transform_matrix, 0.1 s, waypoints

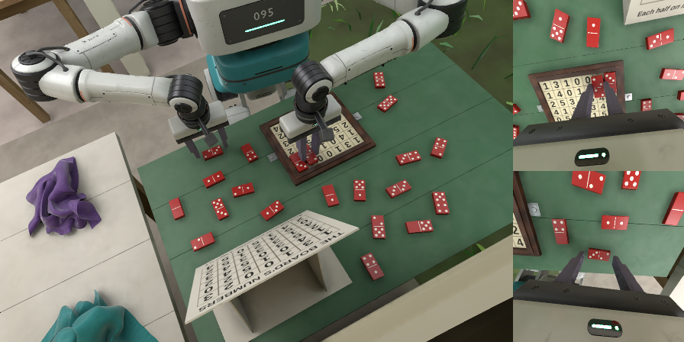R 307 -220 812, -14 -1 -99, 9 -100 0, 69. L 414 20 820, 0 0 -100, 17 -98 0, 26. Base. Camera 834 -146 1574, -48 3 -88, 27 96 -12
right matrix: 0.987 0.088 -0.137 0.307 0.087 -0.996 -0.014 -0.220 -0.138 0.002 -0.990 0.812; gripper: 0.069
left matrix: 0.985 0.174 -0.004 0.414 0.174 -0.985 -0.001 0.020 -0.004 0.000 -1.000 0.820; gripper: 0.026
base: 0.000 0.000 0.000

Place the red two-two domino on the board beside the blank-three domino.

right matrix: 0.988 0.087 -0.130 0.307 0.087 -0.996 -0.012 -0.220 -0.131 0.000 -0.991 0.804
left matrix: 0.982 0.189 0.001 0.416 0.189 -0.982 -0.003 0.020 0.000 0.003 -1.000 0.818; gripper: 0.001
base: -0.001 0.000 0.000
